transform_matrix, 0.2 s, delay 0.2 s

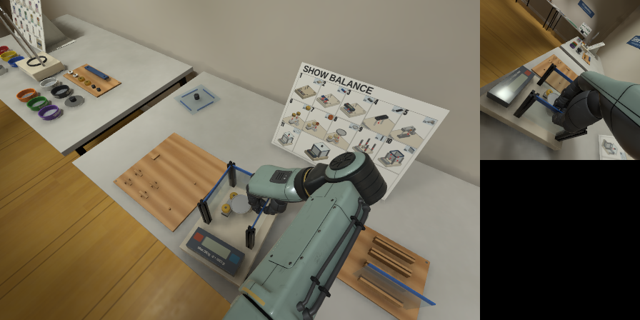R 534 245 136, 0 7 -100, -36 93 7, 0, tips 20 46 148, 31 62 150, 9 63 149, -14 52 67. Base. Camera 347 68 661, 34 50 -79, 80 -60 -3
matrix: -0.932 -0.362 0.000 0.534 -0.361 0.930 0.074 0.245 -0.027 0.069 -0.997 0.136; gripper: 0.000; thumb: 0.020 0.046 0.148; index: 0.031 0.062 0.150; middle: 0.009 0.063 0.149; ring: -0.014 0.052 0.067
base: 0.000 0.000 0.000

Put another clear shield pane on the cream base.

matrix: -0.932 -0.362 0.002 0.534 -0.361 0.930 0.074 0.245 -0.028 0.068 -0.997 0.132; thumb: 0.022 0.062 0.143; index: 0.029 0.054 0.146; middle: 0.007 0.056 0.145
